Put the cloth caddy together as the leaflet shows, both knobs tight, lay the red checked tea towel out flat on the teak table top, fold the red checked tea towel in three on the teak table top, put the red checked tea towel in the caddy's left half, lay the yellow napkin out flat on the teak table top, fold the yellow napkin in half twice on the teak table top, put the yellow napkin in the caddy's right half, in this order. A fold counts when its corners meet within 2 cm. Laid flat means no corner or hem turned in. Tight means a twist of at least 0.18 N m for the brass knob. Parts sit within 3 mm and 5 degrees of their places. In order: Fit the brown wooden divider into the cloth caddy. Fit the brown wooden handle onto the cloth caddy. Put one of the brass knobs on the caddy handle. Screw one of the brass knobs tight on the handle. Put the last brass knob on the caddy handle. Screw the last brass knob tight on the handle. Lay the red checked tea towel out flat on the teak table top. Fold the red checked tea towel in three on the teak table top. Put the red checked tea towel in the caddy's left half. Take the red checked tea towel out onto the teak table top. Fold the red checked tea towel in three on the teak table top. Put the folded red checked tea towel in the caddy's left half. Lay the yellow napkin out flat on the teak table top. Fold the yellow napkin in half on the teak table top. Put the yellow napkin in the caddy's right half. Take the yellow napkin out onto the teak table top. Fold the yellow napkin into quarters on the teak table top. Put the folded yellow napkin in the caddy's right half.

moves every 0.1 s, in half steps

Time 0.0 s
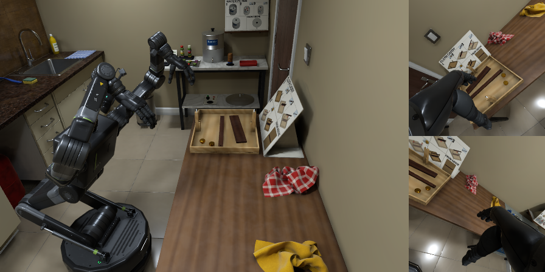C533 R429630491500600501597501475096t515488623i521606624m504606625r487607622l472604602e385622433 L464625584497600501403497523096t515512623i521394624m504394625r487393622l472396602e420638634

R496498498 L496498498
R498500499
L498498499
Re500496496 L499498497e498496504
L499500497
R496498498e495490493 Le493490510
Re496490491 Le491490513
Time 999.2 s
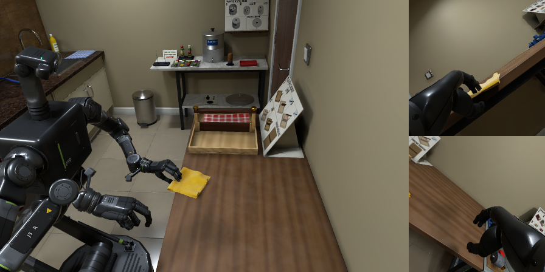C533 R442659390534594501594466498047t515515625i524578626m507578626r490540566l479539559e356656336 L457705490574562473441578520027t515474624i524432625m507432625r490460566l478461560e371687578

L508492502497504496500t500503500
L509490500500502500500t500503500i500498500m500497500
L508494497503500508500m500499500
L506494497507500517500t500502500i500498500m500499500
L506496497508500520500
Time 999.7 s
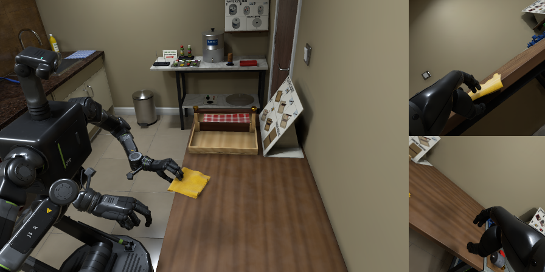C533 R442659390534594501594466498047t515515625i524578626m507578626r490540566l479539559e356656336 L459703490570565473439576522034t515477625i524429625m507429625r490460566l478461560e374686579

L508496497508500520500t500499500i500501500m500501500
L505500498507500517500t500499500
L503502499507500517500t500498500i499500500
L502502501507500517500t500494499i499502500m500503499r500500499l501500499
L502500501506500514500t500499500i500501500m500501500r499500500l501500500
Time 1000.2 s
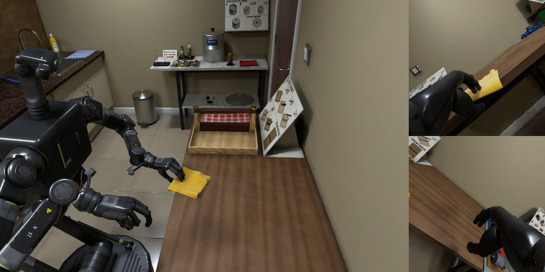C533 R442659390534594500594466498047t515515625i524578626m507578626r490540566l479539559e356656336 L460704489559577477428564527031t515476624i523429625m507430625r490460566l479461559e381683580

Lt500497500m500501500r500500499
Lt500500501i500501500r500500501
L497500501499502497500t500498500i500501500
L497500501497502494500t500494498i500504499m500504499r500500499l500500499
L496500503496500491500t500498500i500504500m500504500r500499500l499500500e487502502
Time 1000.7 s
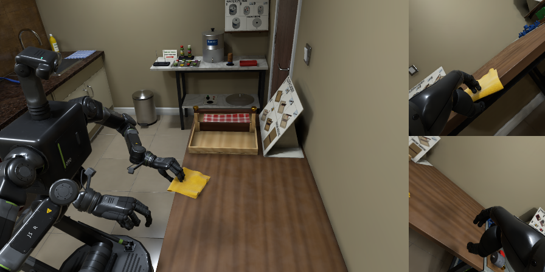C533 R442659390534594501594466498047t515515625i524578626m507578626r490540566l479539559e356656336 L459704489558578477427563528026t515472624i524431625m507431625r490460566l479461559e381682581

L496500503496500491500t500498500i500504500m500505500r500499500l500500501
L496500503497500492500i500504500m500505500r500500501l500500501
L498500504497500492500t500498500i500505500m500505500
L496500503497500494500t500497499i500502500m500502499l500500499
L496500503496500491500t500499500m500502500
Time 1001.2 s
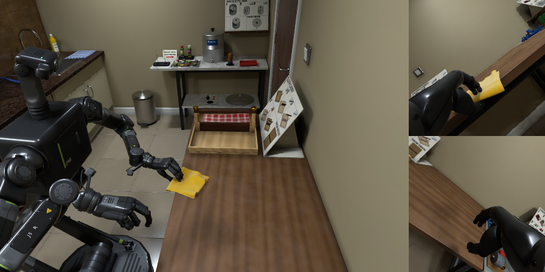C533 R442659389534594501594466498047t515515625i524578626m507578626r490540566l479539559e356656336 L459704490564573475432569526019t515469624i524436626m507435626r490460566l478461560e378683581

L496500503496500491500i500502500
L496498503495498488500t500496499i499504499m499504499r500500498
L495500504495498488500t501490497i499506498m499506497r500500497l501500497
L495500504494500486500t501488496i499507498m499507497
L496500503494500486500t501492498r500500497
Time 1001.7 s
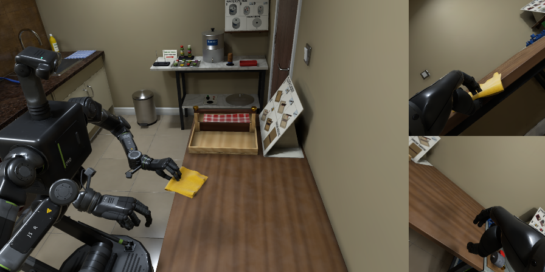C533 R442659389534594501594466498047t515515625i524578626m507578626r490540566l479539559e356656336 L458703490571565472439576522005t516461622i523441624m506440624r490460564l479461557e373685580

L495502502496500487500r500500497l501499498
L495502502495500488500l501499498
L496502503496500491500t500496499i500503499m500503499r500500497l500499498
L499502502497500494500l500500498
Li500503499m500504499r500499497l500500498
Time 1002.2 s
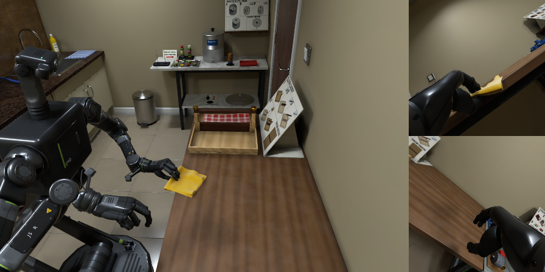C533 R442659390534594501594466498047t515515625i524578626m507578626r490540566l479539559e356656336 L457703491577557470446582520002t516459622i523442624m506441623r490460560l479460554e369687579

Ll500499498
Lr500499498l500499498
L500498500t500496498i499504499m500504499r500499498
Ll500499499
L502498501t500495499r499499499
Lr499499499
hold
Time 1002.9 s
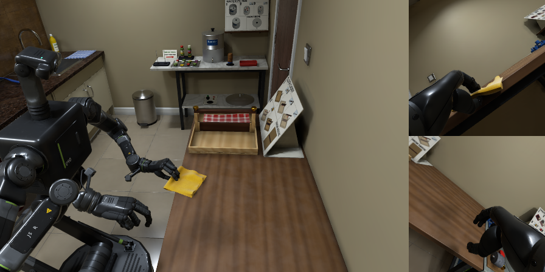C533 R442659390534594501594466498047t515515625i524578626m507578626r490540566l479539559e356656336 L457703491577557470447582519002t516459622i523443624m506442624r490458556l478458551e369687579

Lt500494498i499504499m500504499r500499499
Lm500505499
hold
Li500505499
L502500501
Lt501493498
Li499505498m500505498
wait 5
L502494501
L502488501
L502480501
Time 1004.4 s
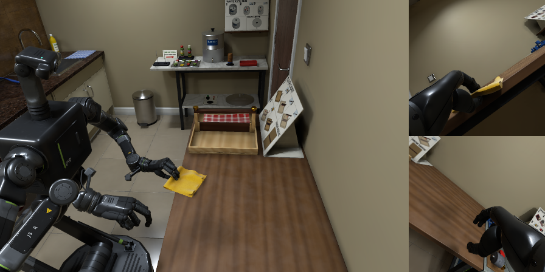C533 R442659390534594501594466498047t515515625i524578626m507578626r490540566l479539559e356656336 L457702491577557470447582519000t516459623i523443625m507443624r490457556l478458551e369687579

L503474499501502503500
L505468498
L509466496501500503500
L512464495503500504500
L513464496502500505500
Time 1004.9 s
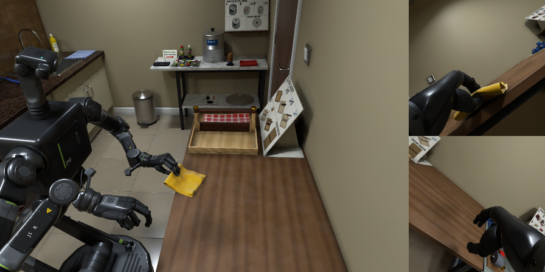C533 R442659390534594500594466498047t515515625i524578626m507578626r490540566l479539559e356656336 L458695490575559470445581521000t516458623i523444625m506444624r490457556l478458551e373685580

L513464496502500505500
L513466496
L514466494503500504500
L514466491502500505500e536488501
L515466492502500505500
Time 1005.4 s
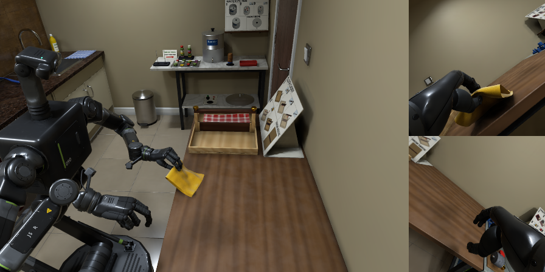C533 R442659390534594500594466498047t515515625i524578626m507578626r490540566l479539559e356656336 L461686488573562471442578522000t516458623i523444625m506444624r490457556l478458551e380683580

L517468493502500505500
L519468494502500505500
L520468492502500505500
L521470491503500504500
L522470489503500504500
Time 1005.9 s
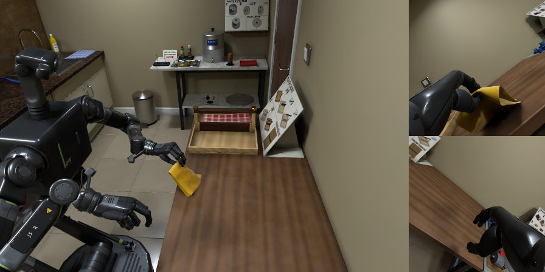C533 R442659390534594500594466498047t515515625i524578626m507578626r490540566l479539559e356656336 L466679486570566472438575523000t516458623i523444625m506444624r490457556l478458551e389680579

L522470489
L523470490500500504500
L523472490
L523472490501500503500
L523470490501500503500e538484488
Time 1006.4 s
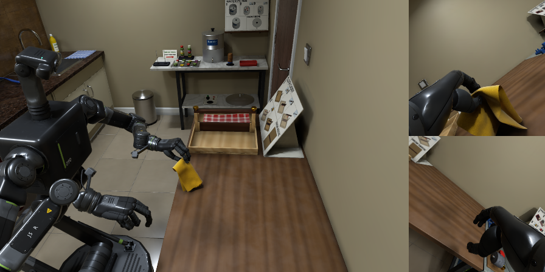C533 R442659389534594500594466498047t515515625i524578626m507578626r490540566l479539559e356656336 L472672483568568473436573524000t516458623i523444625m506444624r490457556l478458551e397679576

L523470491501500503500
L520468492501498503500
L517466493
L515462492500496500500
L513462493
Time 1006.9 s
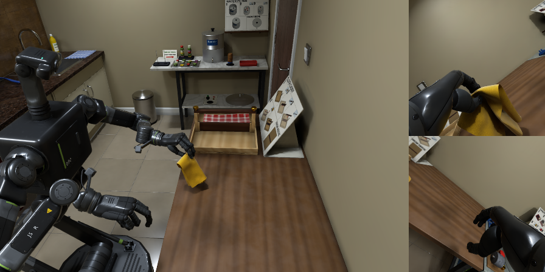C533 R442659389534594500594466498047t515515625i524578626m507578626r490540566l479539559e356656336 L477664481567570474435572524000t516458623i523444625m506444624r490457556l478458551e405675572

L512462495500494500500
L511466497500494500500
L513472498500494500500
L514480498500494500500
L516484504501490498500
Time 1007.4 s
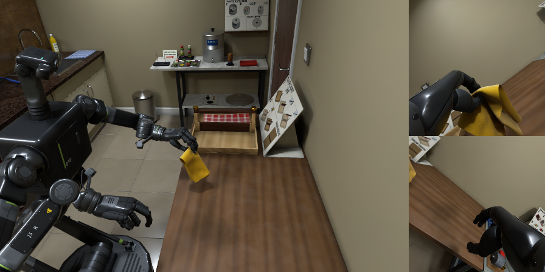C533 R442659389534594501594466498047t515515625i524578626m507578626r490540566l479539559e356656336 L480657480568570478433572520000t516458623i523444625m506444624r490457556l478458551e411674567

L518488509500490500500
L520488517500490500500e509490496
L522488523500490500500
L524490528500488500500
L526492532500488500500
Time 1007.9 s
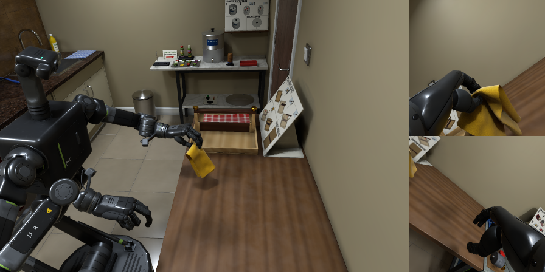C533 R442659389534594501594466498047t515515625i524578626m507578626r490540566l479539559e356656336 L485655484570570484432572514000t516458623i523444625m506444624r490457556l478458551e413672566

L525492534501490498500
L522494532501492498500
L517496527500494500500
L513498523500494500500
hold
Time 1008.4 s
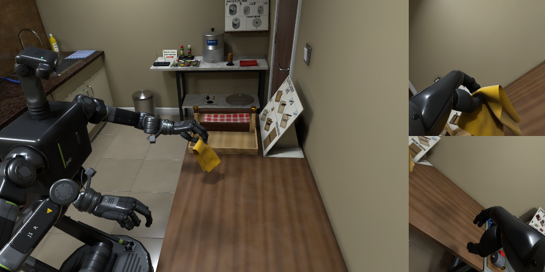C533 R442659389534594501594466498047t515515625i524578626m507578626r490540566l479539559e356656336 L490654491571570489431572510000t516458623i523444625m506444624r490457556l478458551e413671568

L502498505
hold
hold
hold
hold
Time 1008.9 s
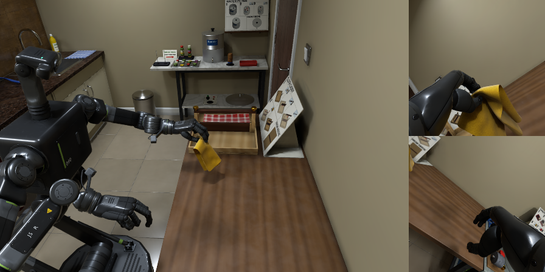C533 R442659389534594501594466498047t515515625i524578626m507578626r490540566l479539559e356656336 L491654492571569490431572510000t516458623i523444625m506444624r490457556l478458551e412671568

hold
hold
hold
hold
hold
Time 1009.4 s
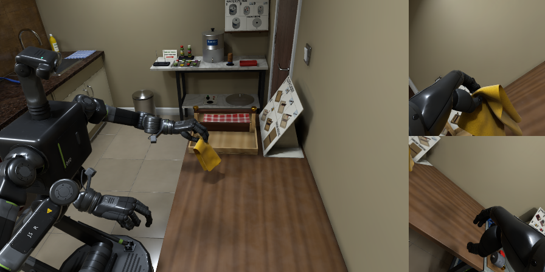C533 R442659389534594501594466498047t515515625i524578626m507578626r490540566l479539559e356656336 L491654492571569490431572510000t516458623i523444625m506444624r490457556l478458551e413671568

hold
hold
L504498509
L510496519498498499500
L520496531e494486520
L527496539499496502500
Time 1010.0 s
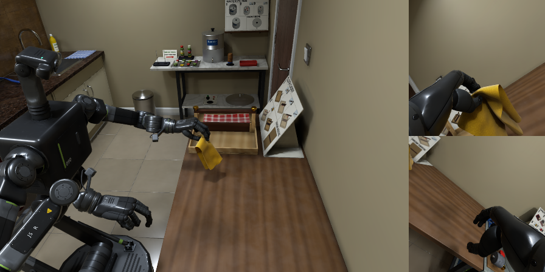C533 R442659389534594501594466498047t515515625i524578626m507578626r490540566l479539559e356656336 L493653495572569490431572509000t516458623i523444625m506444624r490457556l478458551e412670570

L533494544500496500500
L535492550500496500500
L537494551498496499500
L537496551498494499500
L538498549500494500500
